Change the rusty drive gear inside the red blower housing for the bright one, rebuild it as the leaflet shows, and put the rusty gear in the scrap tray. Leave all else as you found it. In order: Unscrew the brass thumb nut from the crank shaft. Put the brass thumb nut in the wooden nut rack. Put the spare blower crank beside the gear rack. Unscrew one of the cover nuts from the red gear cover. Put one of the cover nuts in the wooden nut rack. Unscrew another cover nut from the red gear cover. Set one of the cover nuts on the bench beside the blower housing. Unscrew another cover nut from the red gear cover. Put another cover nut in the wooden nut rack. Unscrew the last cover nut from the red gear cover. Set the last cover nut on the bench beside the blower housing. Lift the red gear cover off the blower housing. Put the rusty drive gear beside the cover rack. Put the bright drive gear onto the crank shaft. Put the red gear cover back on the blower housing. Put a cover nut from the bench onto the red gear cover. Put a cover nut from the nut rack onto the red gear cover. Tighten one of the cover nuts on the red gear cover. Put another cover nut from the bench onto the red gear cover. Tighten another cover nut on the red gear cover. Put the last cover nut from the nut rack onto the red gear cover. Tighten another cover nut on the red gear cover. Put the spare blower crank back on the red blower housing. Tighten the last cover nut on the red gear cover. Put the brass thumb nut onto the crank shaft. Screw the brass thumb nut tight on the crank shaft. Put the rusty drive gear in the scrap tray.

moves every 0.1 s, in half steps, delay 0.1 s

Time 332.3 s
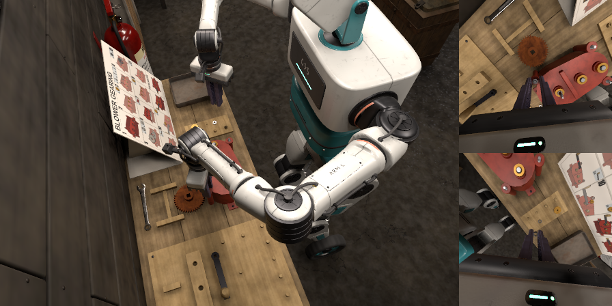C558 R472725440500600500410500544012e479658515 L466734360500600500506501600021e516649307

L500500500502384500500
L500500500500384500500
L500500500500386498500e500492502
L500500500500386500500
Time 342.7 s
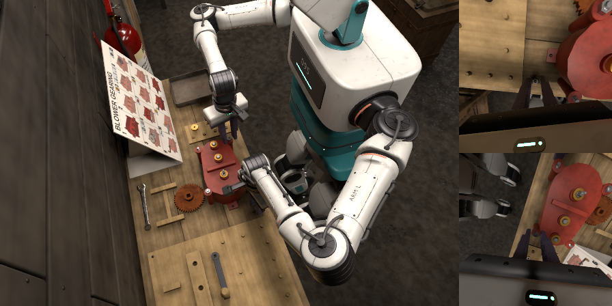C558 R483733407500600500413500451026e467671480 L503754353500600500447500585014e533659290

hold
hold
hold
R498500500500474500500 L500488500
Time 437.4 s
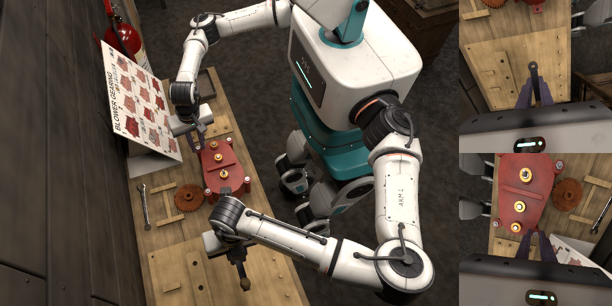C558 R457733399500600500413500451021e467673472 L489721305502600495596500529017e558646280

R500500502500384500500
R500500500500384500500
R500500500500384500500
R500500500500382500500
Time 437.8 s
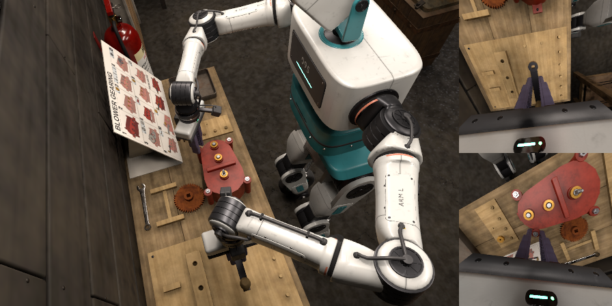C558 R457733399500600500483500402021e467671473 L489721305502600495596500529017e558646280

R500500500500382500500
R500498500500384500500
R500500500500384500500
R500500500500384500500
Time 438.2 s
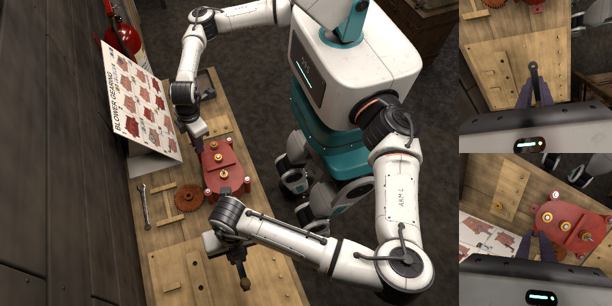C558 R456732399500600500565500424021e466669473 L489721305502600495596500529017e558646280

R500500500500384498500
R500500500500382498500
R500500500500382500500
R500498500500384500500
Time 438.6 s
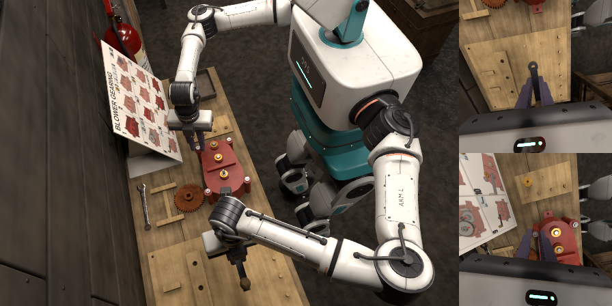C558 R456733399500600500600500503021e466667473 L489721305502600495596500529017e558646280

R500498500500384500500
R500500500500382500500
R502502500500382500500
R502500500500384500500
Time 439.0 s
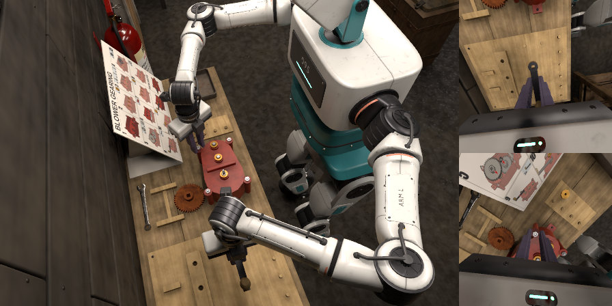C558 R456733399500600500561500579021e466665473 L489721305502600495596500529017e558646280

R500500500500384500500
R498500500500384500500
R500500500500384500500
R500498500500382500500
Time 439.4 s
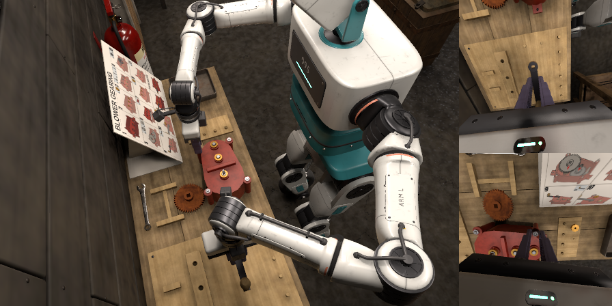C558 R456733399500600500478500597021e466664473 L489721305502600495596500529017e558646280

R500500500502382500500
R500500500502384500500
R500500500500410500500
R500500500500456500500
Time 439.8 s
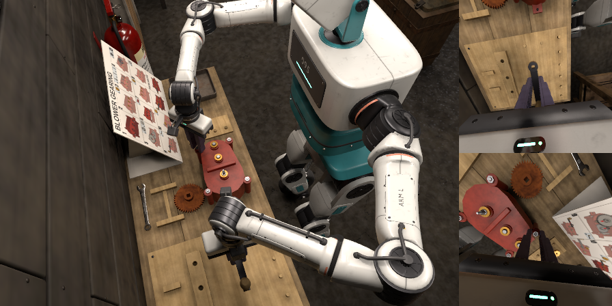C558 R457732399500600500411500546021e466663473 L489721305502600495596500529017e558646280

L500498502
hold
hold
hold
hold
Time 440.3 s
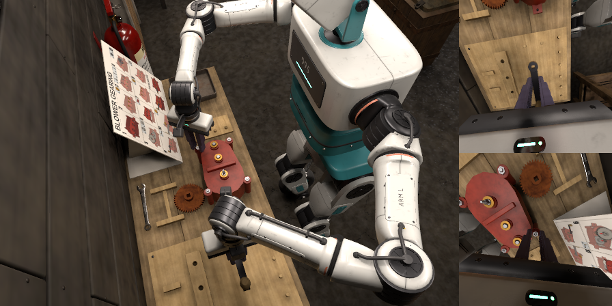C558 R457733399500600500407500537021e466663473 L489720305502600495596500529017e557646280

hold
R500502500
hold
hold
hold
R500500500500500500479
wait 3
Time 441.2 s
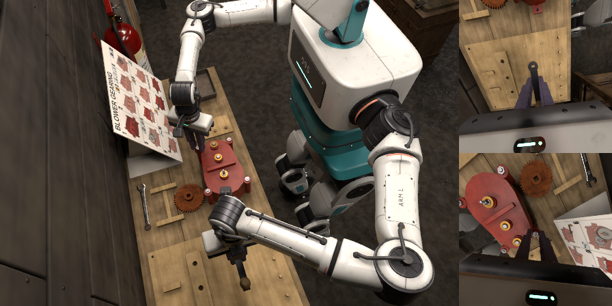C558 R457733399500600500407500537021e466663473 L489720305502600495596500529017e557646280

hold
hold
R500500500500526500500
R500500500500574500500
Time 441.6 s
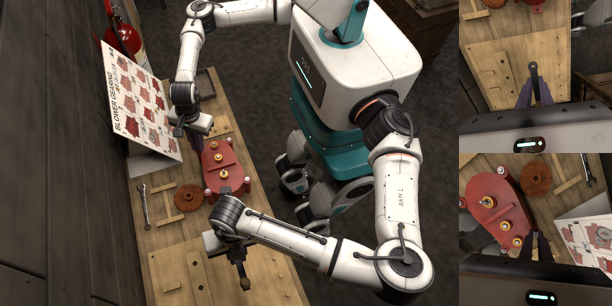C558 R456733399500600500408500539012e466663473 L489720305502600495596500529017e557646280

R500500500500606500500
R500500500500614500500
R500500500498616500500
R500500500498618500500
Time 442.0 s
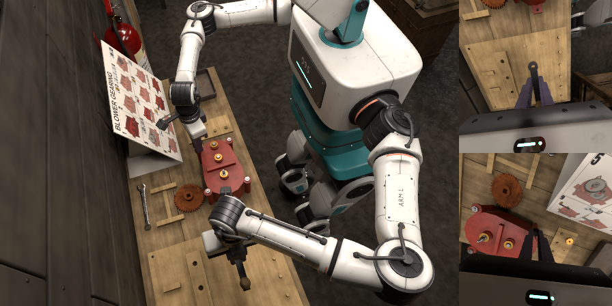C558 R457733399500600500462500592012e466664473 L489720305502600495596500529017e557646280

R500500500500618500500
R500500500500616500500
R500500500500616500500e500500500
R500500500500618500500
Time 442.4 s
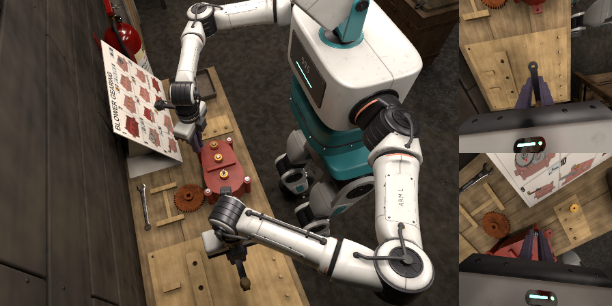C558 R457733399500600500547500588012e466665473 L489720305502600495596500529017e557646280

R500500500500618500500
R500500500500616500500
R500500500500616500500
R500500500500616500500
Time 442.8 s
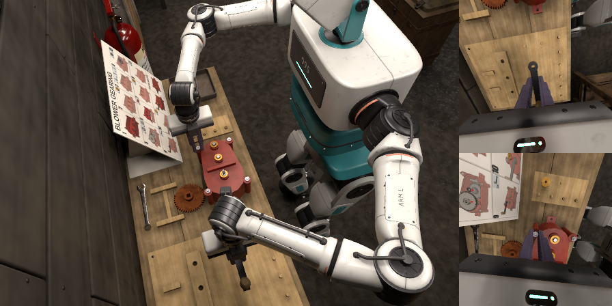C558 R456733398500600500598500519012e466666473 L489720305502600495596500529017e557646280

R500500500500618500500
R502500500500618500500
R502500500500616500500
R502500500500616500500
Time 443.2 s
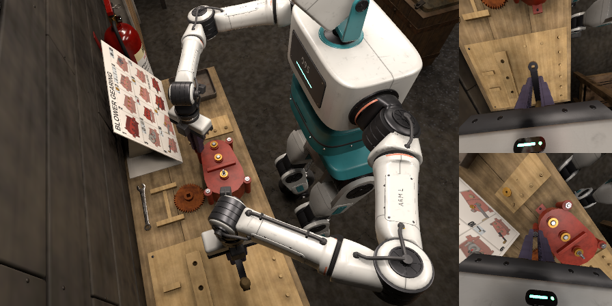C558 R456733398500600500576500436012e466668473 L489720305502600495596500529017e557646280

R502500500500616500500
R502500500500616500500
R502500500500618500500
R502500500500618500500
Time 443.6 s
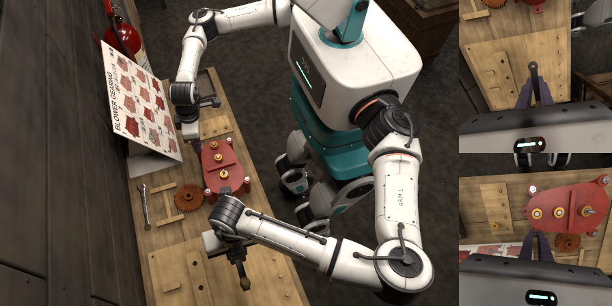C558 R456733399500600500499500400012e467670473 L489720305502600495596500529017e557646280

R502500500500616498500
R502500500500616498500
R502500500500616500500
R502500500500616500500
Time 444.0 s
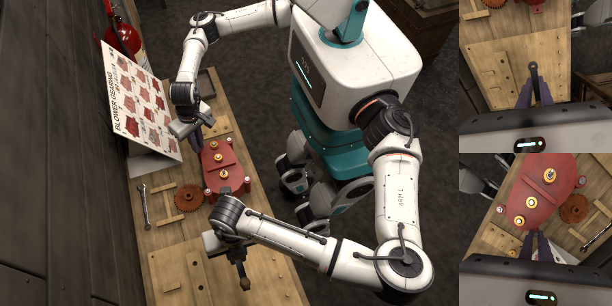C558 R456733399500600500422500438012e467672473 L489720305502600495596500529017e557646280

R502500500500590498500
R502500500500544498500
R500500500500512500500
hold
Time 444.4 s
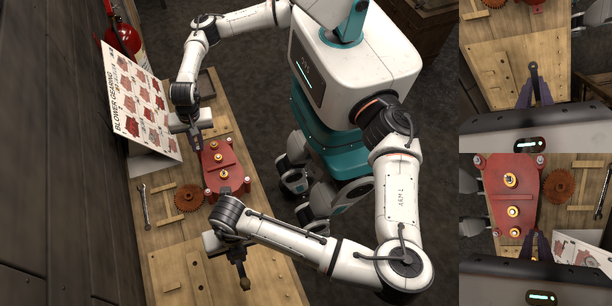C558 R456733399500600500401500485012e467675472 L489720305502600495596500529017e557646280

hold
R502500500500500500514
R502500500500500500509
hold
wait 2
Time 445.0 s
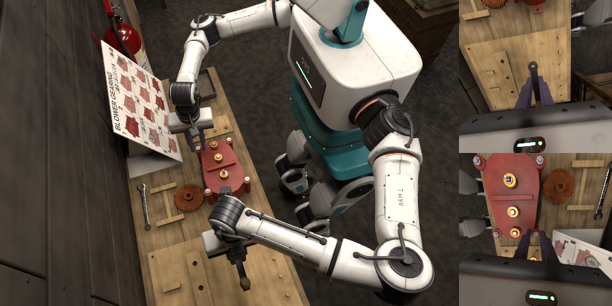C558 R457733399500600500401500486026e467675473 L489720305502600495596500529017e557646280

hold
R498500500500474500500
R498500500500426500500
R500498500500394500500
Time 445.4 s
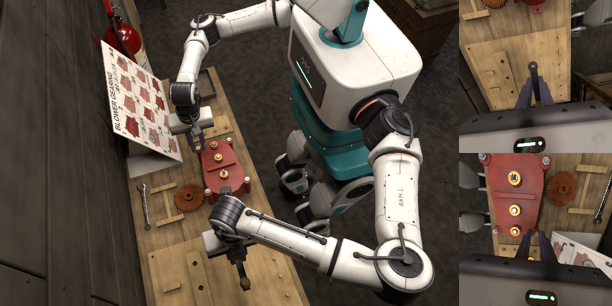C558 R457733398500600500404500470021e467674473 L489720305502600495596500529017e557646280

R500500502500384500500
R500500500500382500500
R500500500500384500500
R500500500500384500500
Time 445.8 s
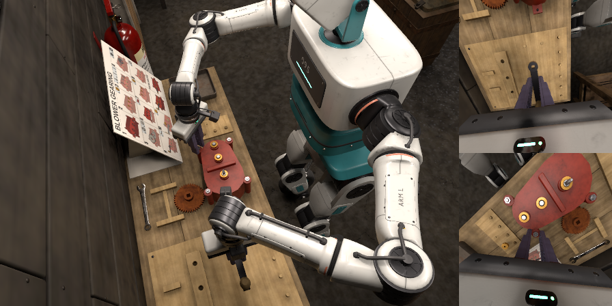C558 R457733399500600500461500408021e467672473 L489720305502600495596500529017e557646280

R500500502500384500500
R500498500500382500500
R500498500500382500500
R500500500500384500500
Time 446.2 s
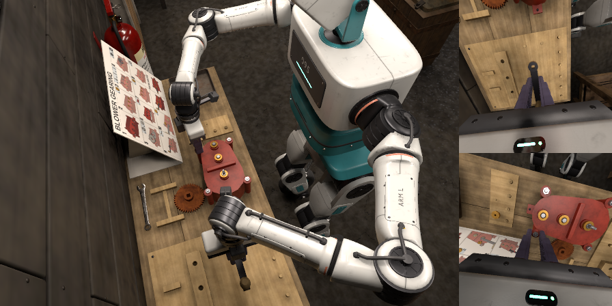C558 R457733399500600500547500412021e466669473 L489720305502600495596500529017e557646280

R500500500498384500500
R500500500498384500500
R500500500500384500500
R500500500500382500500
